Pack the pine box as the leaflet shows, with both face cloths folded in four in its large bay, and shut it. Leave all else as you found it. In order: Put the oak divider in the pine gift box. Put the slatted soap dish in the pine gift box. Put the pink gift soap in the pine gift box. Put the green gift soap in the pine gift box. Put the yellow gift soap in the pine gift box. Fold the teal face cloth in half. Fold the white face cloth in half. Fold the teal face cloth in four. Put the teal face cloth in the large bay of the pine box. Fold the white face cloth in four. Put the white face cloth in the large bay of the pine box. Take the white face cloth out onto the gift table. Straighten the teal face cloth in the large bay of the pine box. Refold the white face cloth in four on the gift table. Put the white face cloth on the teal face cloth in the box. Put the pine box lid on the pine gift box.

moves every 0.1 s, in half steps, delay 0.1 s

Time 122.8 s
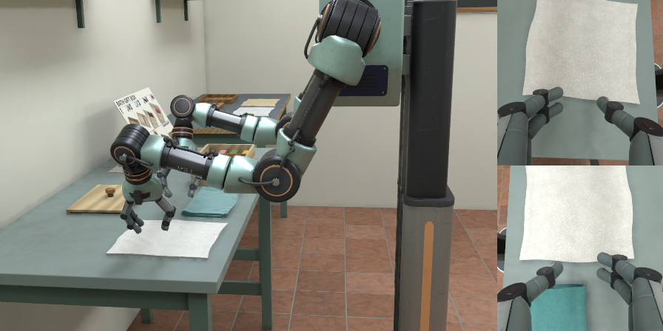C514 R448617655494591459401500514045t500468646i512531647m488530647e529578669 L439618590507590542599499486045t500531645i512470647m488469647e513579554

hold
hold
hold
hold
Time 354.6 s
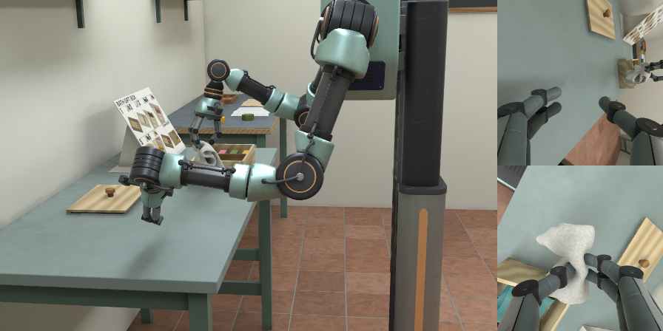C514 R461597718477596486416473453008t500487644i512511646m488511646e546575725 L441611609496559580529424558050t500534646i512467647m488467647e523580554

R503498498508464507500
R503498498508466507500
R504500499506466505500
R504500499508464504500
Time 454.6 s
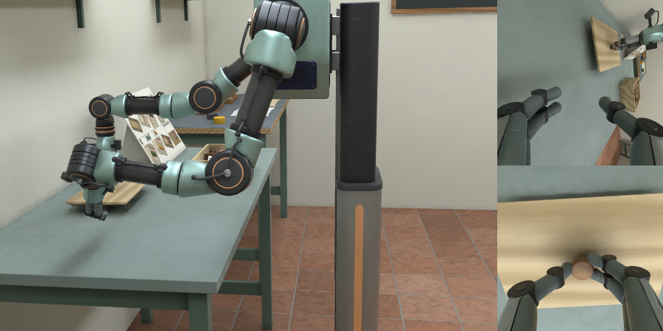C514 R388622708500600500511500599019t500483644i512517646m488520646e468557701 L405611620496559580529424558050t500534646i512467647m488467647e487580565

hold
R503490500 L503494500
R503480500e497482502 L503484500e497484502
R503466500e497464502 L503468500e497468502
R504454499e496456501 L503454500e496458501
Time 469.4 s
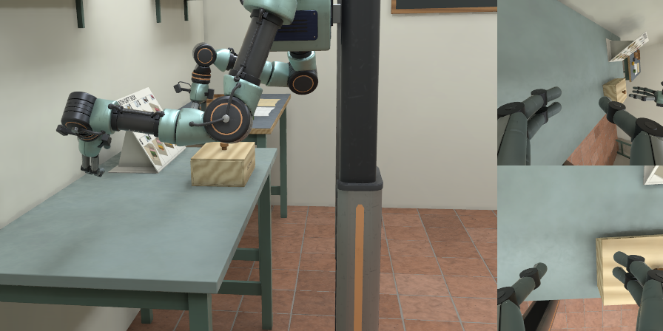C514 R454586731483599503515500599090t500446645i512553647m488553647e541547739 L405583620496559580529424558050t500534646i512467647m488467647e487552565

done
